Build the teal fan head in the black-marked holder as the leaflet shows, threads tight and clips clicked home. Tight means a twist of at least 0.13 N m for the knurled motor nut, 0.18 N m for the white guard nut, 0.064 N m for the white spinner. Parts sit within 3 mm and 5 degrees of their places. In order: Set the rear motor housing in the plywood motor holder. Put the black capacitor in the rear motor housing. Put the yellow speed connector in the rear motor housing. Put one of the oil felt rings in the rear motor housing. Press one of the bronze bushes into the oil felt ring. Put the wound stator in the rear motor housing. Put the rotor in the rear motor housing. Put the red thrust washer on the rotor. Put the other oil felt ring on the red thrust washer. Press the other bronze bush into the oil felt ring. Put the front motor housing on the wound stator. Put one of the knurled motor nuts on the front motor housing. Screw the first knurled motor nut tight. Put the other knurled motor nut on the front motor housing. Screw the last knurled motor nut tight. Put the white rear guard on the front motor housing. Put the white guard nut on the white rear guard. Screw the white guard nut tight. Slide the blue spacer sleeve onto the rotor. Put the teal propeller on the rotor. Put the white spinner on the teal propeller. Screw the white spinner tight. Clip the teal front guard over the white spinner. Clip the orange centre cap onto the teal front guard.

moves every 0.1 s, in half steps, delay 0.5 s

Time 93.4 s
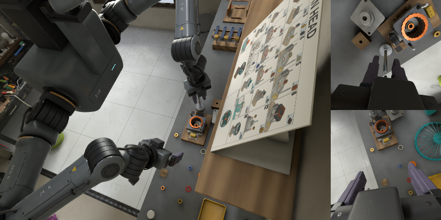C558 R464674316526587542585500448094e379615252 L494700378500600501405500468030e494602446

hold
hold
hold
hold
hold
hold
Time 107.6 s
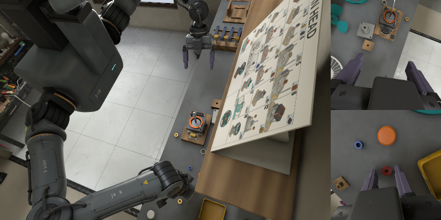C558 R475724291509599510575500434038e406624258 L497674401491587452402500519093e475610505

hold
hold
hold
hold
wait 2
R500480502
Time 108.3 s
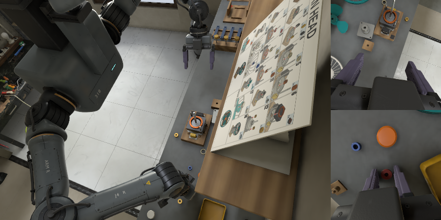C558 R475725291509599510575500434023e407625258 L497674401491587452402500519093e475610505

R502458511500504500500
R508442536502510502500
R514432566504516503500
R519426583502522502500
R520424587501524504500e541460530
R522422590503524505500e548458539
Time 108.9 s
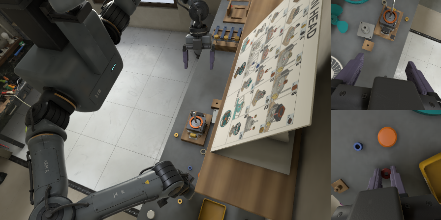C558 R475720292510599510574499433022e406623258 L497674401491587452402500519093e475610505

R523420594504524503500e547452545
R523420596502526502500e545436555
R521420593502530502500e541432563
R522422591500532502500e536430570
R520430591498534500500e537442574
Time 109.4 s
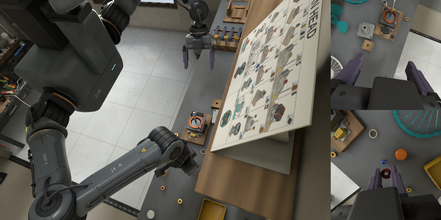C558 R480700314509599510559503419022e416613265 L497674401491587452402500519093e475610505

R519456597496536497500e545464577
R519488597494536497500e547474584
R514518568496524497500e534482567
R507536530498510498500e519500530
R501528506
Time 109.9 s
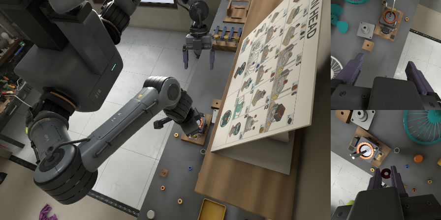C558 R486678340511599507533503406022e427595284 L497674401491587452402500519093e475610505

hold
hold
hold
hold
R500510500
